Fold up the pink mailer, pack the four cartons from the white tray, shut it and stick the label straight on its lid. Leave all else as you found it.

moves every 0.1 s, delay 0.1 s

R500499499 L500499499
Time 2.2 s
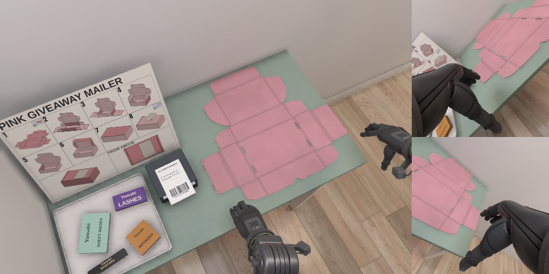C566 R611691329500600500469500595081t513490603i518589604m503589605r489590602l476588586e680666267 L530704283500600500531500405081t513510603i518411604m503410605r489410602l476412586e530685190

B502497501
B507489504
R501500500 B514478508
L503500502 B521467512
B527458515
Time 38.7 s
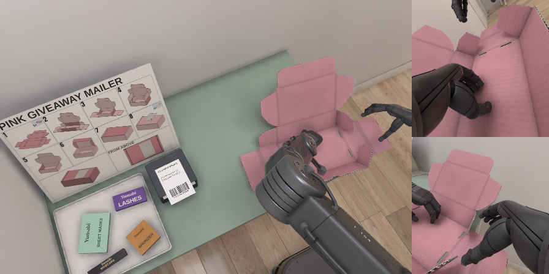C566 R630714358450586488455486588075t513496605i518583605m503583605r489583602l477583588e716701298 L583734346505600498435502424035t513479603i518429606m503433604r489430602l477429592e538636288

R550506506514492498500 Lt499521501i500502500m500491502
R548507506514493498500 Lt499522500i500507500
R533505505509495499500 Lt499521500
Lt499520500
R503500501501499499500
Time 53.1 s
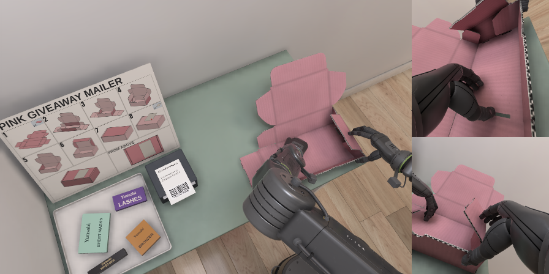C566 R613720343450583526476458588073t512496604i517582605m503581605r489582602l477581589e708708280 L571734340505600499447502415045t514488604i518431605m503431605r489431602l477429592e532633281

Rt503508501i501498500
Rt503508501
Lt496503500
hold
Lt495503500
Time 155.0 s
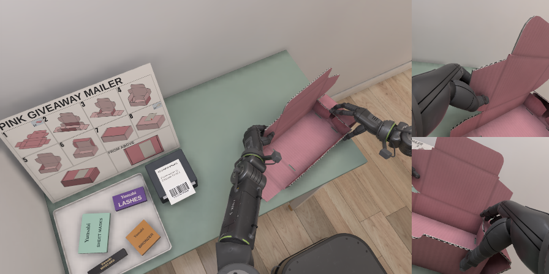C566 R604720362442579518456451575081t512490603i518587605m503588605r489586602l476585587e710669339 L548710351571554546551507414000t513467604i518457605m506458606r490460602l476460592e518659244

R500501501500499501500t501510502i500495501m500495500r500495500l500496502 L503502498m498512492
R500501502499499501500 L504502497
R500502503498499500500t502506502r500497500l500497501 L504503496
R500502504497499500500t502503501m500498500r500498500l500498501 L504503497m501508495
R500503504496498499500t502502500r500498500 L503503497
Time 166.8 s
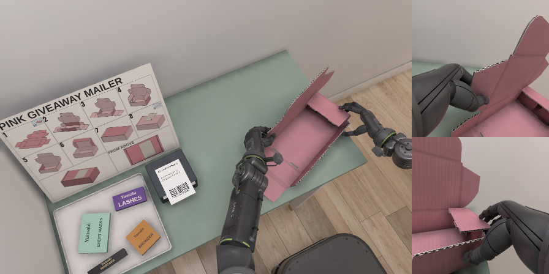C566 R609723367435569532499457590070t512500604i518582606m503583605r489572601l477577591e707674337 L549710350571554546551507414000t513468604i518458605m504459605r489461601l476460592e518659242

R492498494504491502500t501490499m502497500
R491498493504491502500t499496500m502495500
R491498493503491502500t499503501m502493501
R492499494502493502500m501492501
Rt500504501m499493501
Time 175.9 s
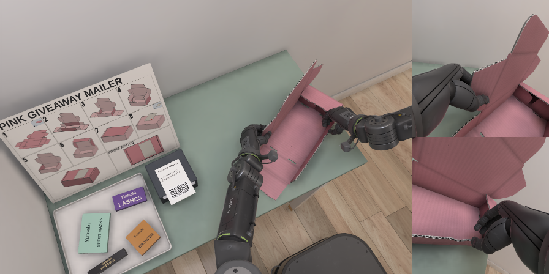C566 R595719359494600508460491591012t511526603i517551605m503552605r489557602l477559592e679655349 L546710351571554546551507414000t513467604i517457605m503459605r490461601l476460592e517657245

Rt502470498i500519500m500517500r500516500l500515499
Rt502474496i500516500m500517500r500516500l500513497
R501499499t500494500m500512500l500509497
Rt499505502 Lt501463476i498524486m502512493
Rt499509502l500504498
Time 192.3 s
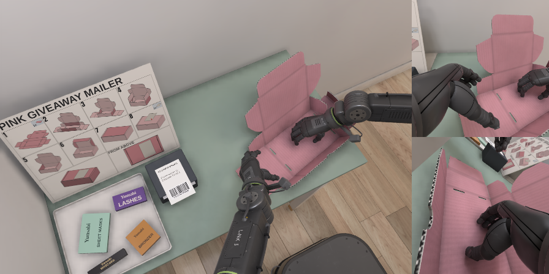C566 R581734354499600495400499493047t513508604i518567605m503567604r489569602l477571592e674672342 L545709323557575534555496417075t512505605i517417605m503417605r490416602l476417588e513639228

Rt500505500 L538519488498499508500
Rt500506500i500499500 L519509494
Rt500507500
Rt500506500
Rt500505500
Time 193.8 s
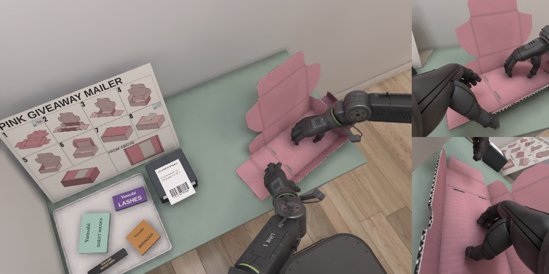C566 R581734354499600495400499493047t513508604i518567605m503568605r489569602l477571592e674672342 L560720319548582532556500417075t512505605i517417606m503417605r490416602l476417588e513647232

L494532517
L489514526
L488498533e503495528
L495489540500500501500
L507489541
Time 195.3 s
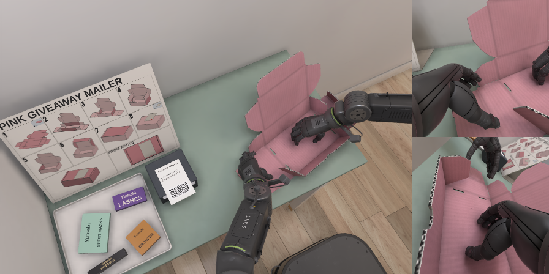C566 R581734354499600495400499493047t513508604i518567605m503568604r489569602l477571592e674672342 L541727331548582532556500417075t513504604i517417606m503417605r490416602l476417588e514648240

Rt500503501 L491510533
L517505532
Rt500504501 L537498515
Rt500505500 L547492497e501501503
Rt500506500i500499500 L550491489e501503501
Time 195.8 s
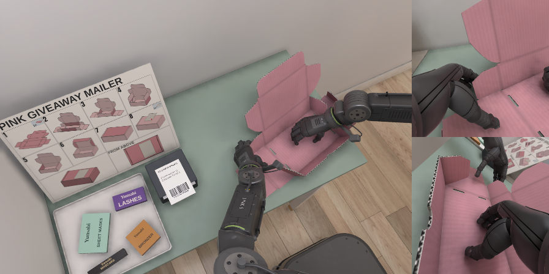C566 R581734354499600495400499493047t513508604i518567605m503567605r489569602l477571592e674672342 L542729341548582532556500417075t513504604i517417605m503417605r490416602l476417588e517650250

L551493495e503504508
L547499512e510510524
L541500524i502502500e513507533
Rt500505500i500501500 L525487519
Rt500504500 L506469504i502500500
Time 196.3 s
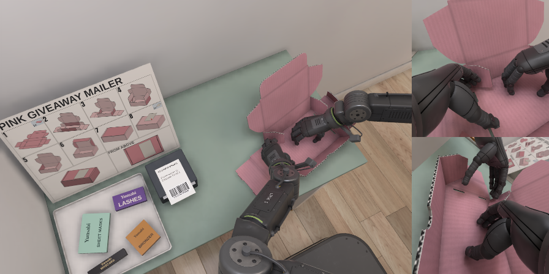C566 R581734354499600495400499493046t513508604i518566605m503567605r489569602l477571592e674672342 L562727343548582532556500417074t513504604i517418605m503417605r490416602l476417588e519653255

L487456487
L477455479i501499500
Rt500503500 L481468483
L490484491i499499500
hold
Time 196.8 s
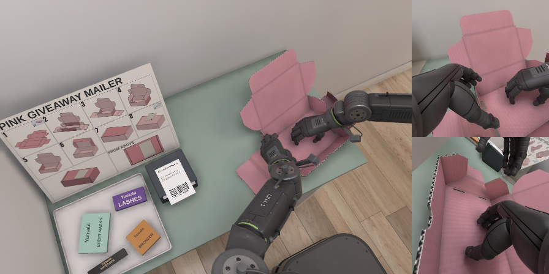C566 R581734354499600495400499493047t513508604i518567605m503567604r489569602l477571592e674672342 L557711338547582532556500417074t513504604i519417605m503417605r490416602l476417588e515642249

Li499500500
hold
hold
Lt499505499i500498500m500493500r500496500l500496498
Lt498514496
Lt498519493i500498500l500496498
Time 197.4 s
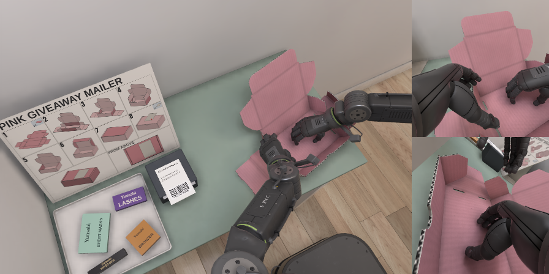C566 R581734354499600495400499493047t513508604i518567605m503567604r489569602l477571592e674672342 L557711338548582532556500417077t513505604i517416605m503415605r490415602l476416588e515641248

Lt498515493i500497500
Li500496499
hold
hold
hold
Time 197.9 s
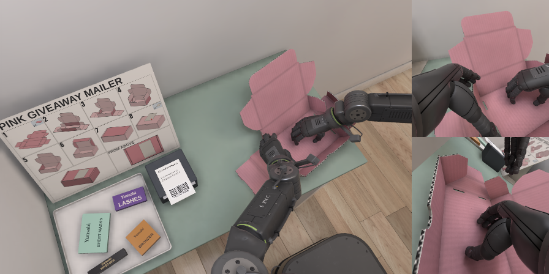C566 R581734354499600495400499493047t513508604i518567605m503567604r489569602l477571592e674672342 L557711338548582532556500417081t510525596i518411604m503410605r490413602l476412586e515641248

hold
Li501490496m500486496r499488496l497493495
Lr498486495
Li502491496m500488497r499488496l497494495
Li501492496m500492498r499493497
Li501492495m500494498
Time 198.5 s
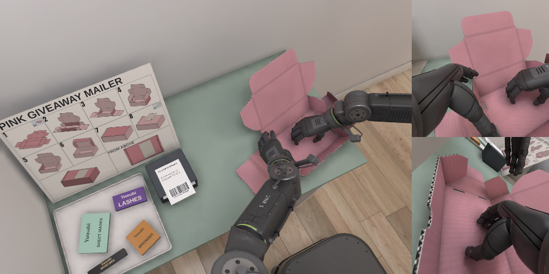C566 R581734354499600495400499493047t513508604i518567605m503567604r489569602l477571592e674672342 L557711338548582532556500417081t510525596i519401600m503395601r488398597l473406582e515641248

hold
hold
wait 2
L506502503496496504500e504494516
L511504505492492508500
L514505507488489511500
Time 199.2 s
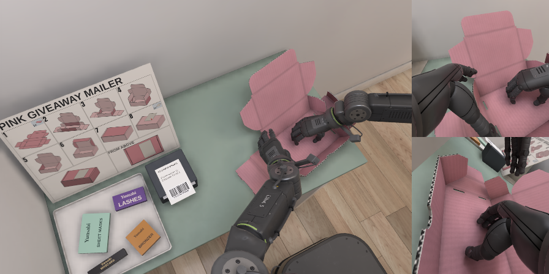C566 R581734354499600495400499493047t513508604i518567605m503567604r489569602l477571592e674672342 L557711338547583532557499418081t510525596i519397597m503391600r488396596l473406582e515640249

L513507506487489512500
L510510505487489513500
L507512503488490512500
L504509501492493508500
hold
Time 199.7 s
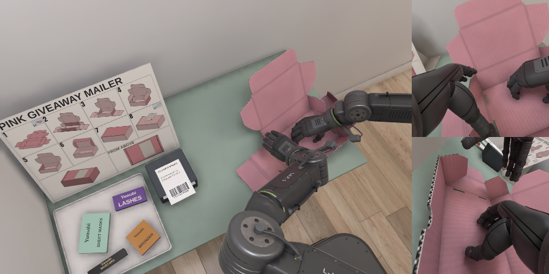C566 R581734354499600495400499493047t513508604i518567605m503567604r489569602l477571592e674672342 L561715340527594522570496429081t510525596i520397597m503390600r488396596l473406581e521638265

hold
hold
L501503500
L502505500
L502507500
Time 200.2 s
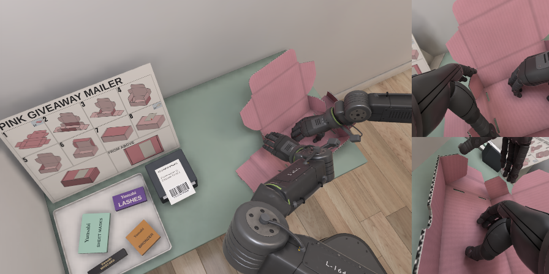C566 R581734354499600495400499493047t513508604i518567605m503567604r489569602l477571592e674672342 L562716340523595519572496431081t510525596i520397597m503390600r488396596l473405581e522638268

L501506501e503500505
L501504501500499501500e503500505
L501502500r500501501
L503501497501500499500m500500501r501501501
L505501494502500497500r501502502
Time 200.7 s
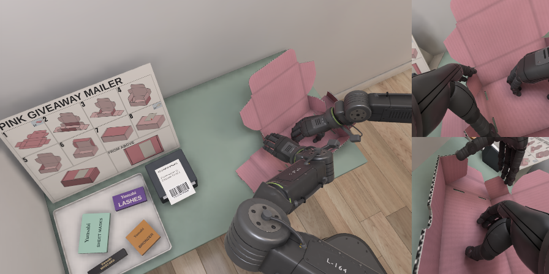C566 R581734354499600495400499493047t513508604i518567605m503568604r489569602l477571592e674672342 L562719340522596519573497431081t510525596i520396597m503390600r487395596l473405581e523639269

L506502491503500496500m500501501r502503502
L507503490504500496500r502504502
L507504490505500495500m499502500r501505502
L506504491505500494500m497501499r500504501
L504503494m496499498r500503500
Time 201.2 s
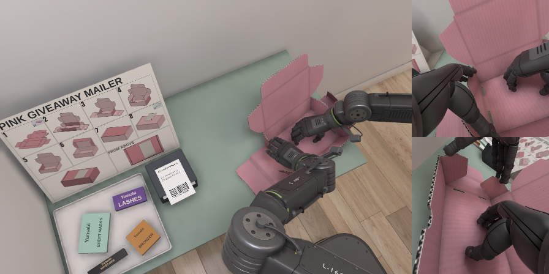C566 R581734354499600495400499493047t513508604i518567605m503568604r489569602l477571592e674672342 L565719337527593524572497431081t510525596i520396597m505392601r489397597l473405581e521641265

Lm495497497r499500499
Lm494495497r500498499
Lm494494497r501498500
Lm495497500r503500502
Lm496499501r505503503
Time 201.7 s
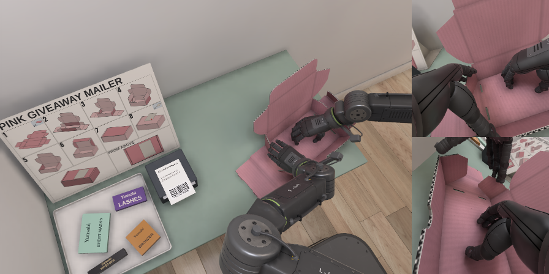C566 R581734354499600495400498493047t513508604i518567605m503568604r489569602l477571592e674672342 L566720335530591527572496431081t510525596i520396597m503390599r486394595l473405581e520643263

Lm497501502r507506505
Lm497503502r507509505
Lm497503501r506507503
Lm495502499r504498498
Lm494498497r502494494
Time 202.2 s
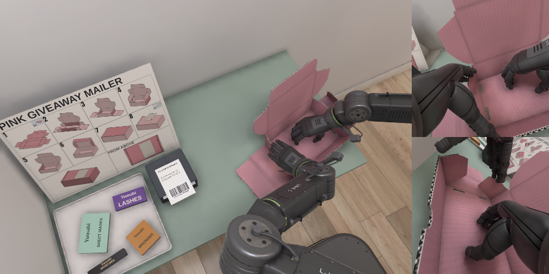C566 R581734354499600495400498493047t513508604i518567605m503568604r489569602l477571592e674672342 L566719335530591527572497431081t510525596i520396597m505393602r490398598l473405581e520643263

L501502500500500499500m492497495r500494494
L503503497501500499500m493495495r497495494
L505504495502500498500m496495497r495501500
L506506494503499499500m500498501r496507505
L505508495504498501500m506505505r497509507
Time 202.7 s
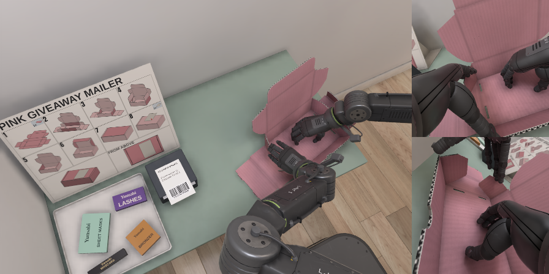C566 R581734354499600495400498493047t513508604i518567605m503568604r489569602l477571592e674672342 L567720334531591528572497431081t510525596i520396597m498388596r487389590l473405581e520644262

L504508497506498504500m510506506
L503508499506498505500m511507505
L502506501506499505500m503502501e504516500
L501505501505499505500m497498498e503516498
Lm495496497
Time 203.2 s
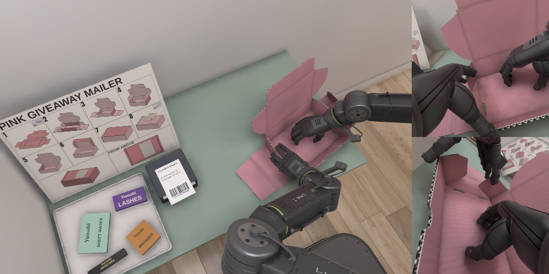C566 R581734354499600495400498493047t513508604i518567605m503567604r489569602l477571592e674672342 L568723333525590536574506433081t510525596i520396597m509395603r484398597l473405581e521650262

Lm496497498
Lt496500500
Lt491499499
Lt490499498
Lt491501496
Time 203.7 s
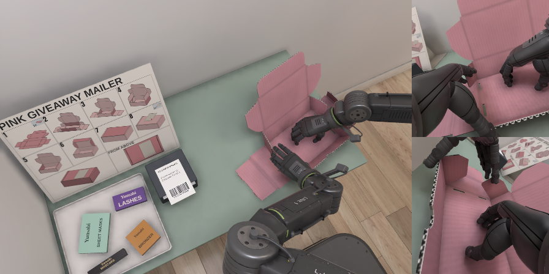C566 R581734354499600495400498493047t513508604i518567605m503568604r489569602l477571592e674672342 L568724333523589539574510434081t507523597i520396597m504391600r484398597l473405581e522653262

Lt497501498i499505504m500508503r503507503l498497497
Lt504501500i499509505m500511504r504506503
Lt507500502m500510503r504504502
Lt505499502
Lt502498502
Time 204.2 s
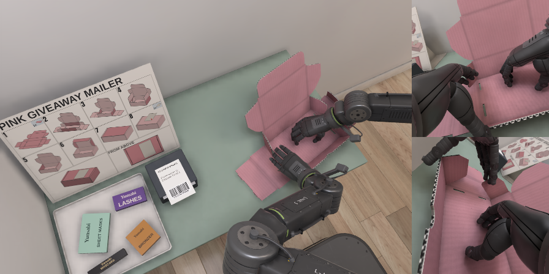C566 R581734354499600495400499493047t513508604i518567605m503568604r489569602l477571592e674672342 L568724333523589539574510434081t505525595i519404601m504401604r488404600l472404580e522653262

L501500500t498496502
Lt497495502
Lt496493503
Lt495492502
Lt494492502
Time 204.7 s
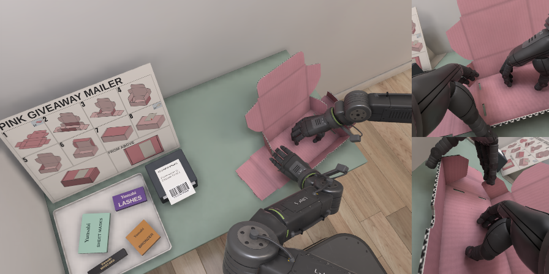C566 R581734354499600495400498493047t513508604i518567605m503568604r489569602l477571592e674672342 L568724333523589539574510434081t504519598i519405602m504403604r489404600l472404580e522653262

Lt494494500
Ll500498498
Lt497499499
Lt499500500
L500499500t502501500
L500495498t504503500
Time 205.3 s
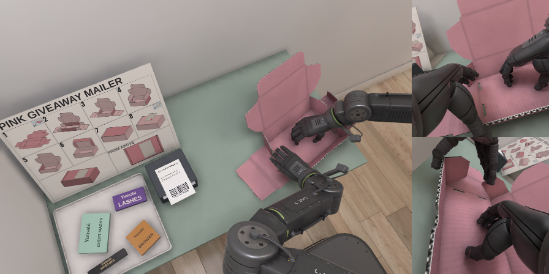C566 R581734354499600495400498493047t513508604i518567605m503568604r489569602l477571592e674672342 L568724333523589539574510434081t497513598i519405602m504403604r489404600l472403579e522653262

L500490495t506505500
L500486493t508507500
L499485493501501500500t508507499
L497488495505504497500t506508497
L495491496509509493500
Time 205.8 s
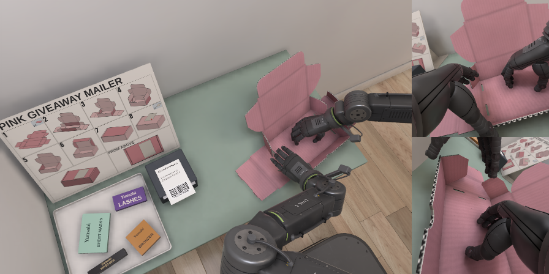C566 R581734354499600495400498493047t513508604i518567605m503568604r489569602l477571592e674672342 L568720331523589539574511433081t507517600i519405602m504403604r489404600l472403579e520651259

L492493497512512490500
L491493496513513489500e489497463
L490494496513513489500e491499463
L491495496513513489500e494506462
L491495496512513489500e497512461
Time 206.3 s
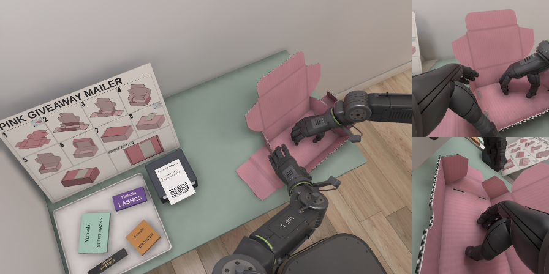C566 R581734354499600495400499493047t513508604i518567605m503567604r489569602l477571592e674672342 L565715330541578548564514424081t510523598i519405602m504403604r489404600l472403579e515650245

L491495496512513490500e500517462
L491497499511512491500e503519469
L492500502510510492500e506524474
L495502505509509493500e511533476
L497502506508509493500e519547472
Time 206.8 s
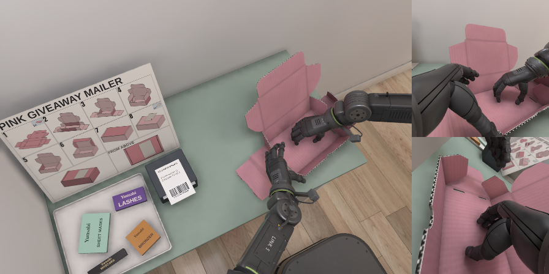C566 R581734354499600495400499493047t513508604i518567605m503567604r489569602l477571592e674672342 L563713329559563551552519417081t510523597i519405602m504403604r489404600l472403579e516657231

L495503505507508494500
L491503504507506495500
L488505503506504495500
L487506503507505494500e544553488
L488505506510508492500e541545504
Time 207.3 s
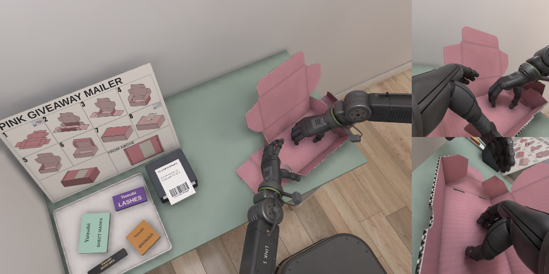C566 R581734354499600495400499493047t513508604i518567605m503567604r489569602l477571592e674672342 L560714331572550548542524412081t510523597i519405602m504403604r489404600l472403579e529681219

L490504507513511490500
L494505506513511490500
L498506503510508492500
hold
L500502501502502498500
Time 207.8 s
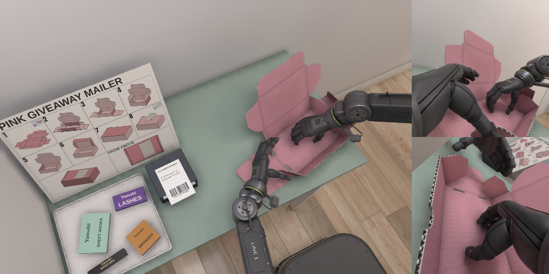C566 R581734354499600495400499493047t513508604i518567605m503567604r489569602l477571592e674672342 L557716333584533544533533412081t510523597i519405602m504403604r489404600l472403579e544696224

L500500501
hold
hold
hold
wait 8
L500503501498501500500
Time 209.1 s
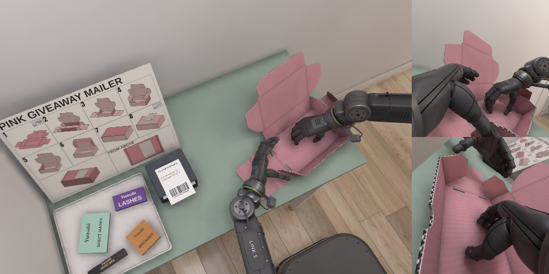C566 R581734354499600495400499493047t513508604i518567605m503567604r489569602l477571592e674672342 L557716333585530543532534412081t510524597i519405602m504403604r489404600l472403579e545697225

L500505501497502499500
L500507502496503498500
L500507502496503498500
L500504502
L500502501
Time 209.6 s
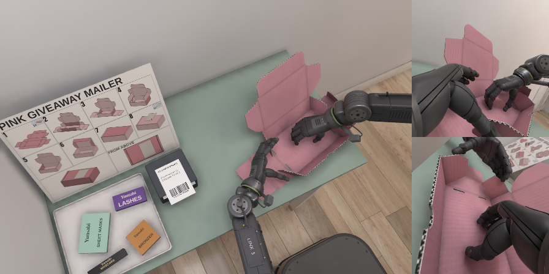C566 R581734354499600495400499493047t513508604i518567605m503567604r489569602l477571592e674672342 L557719334587530538530530409081t510524597i519405602m504403604r489404600l472403579e544697227

L503502499500498500500
L507503497500496501500
L510504495500493501500r498501501
L510505494500491500500
L511506494500490499500r497503502
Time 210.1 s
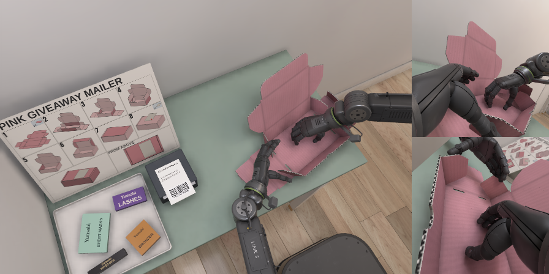C566 R581734354499600495400499493047t513508604i518567605m503567604r489569602l477571592e674672342 L559720333585531543534530411081t510524597i519405602m504403604r490403600l472403579e545697225

L512506495499489499500r496504502
L511506496499489500500r496505502
L510505497499490500500r495504501
L507504499499493499500r496502500
Lr496499498
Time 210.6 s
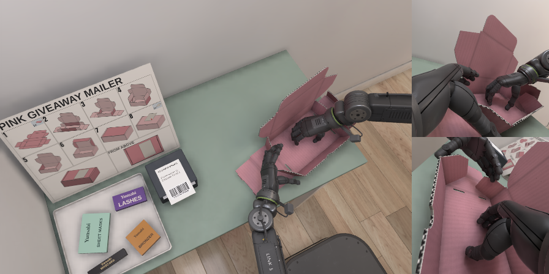C566 R581734354499600495400498493046t513508604i518567605m503568604r489569602l477571592e674672342 L563722331577531556548530417081t510524597i519405602m504403604r488407602l472403579e550700217

Lr498496497
Lr500494497
L500501500r502494498
Lr503498501
Lr503504503
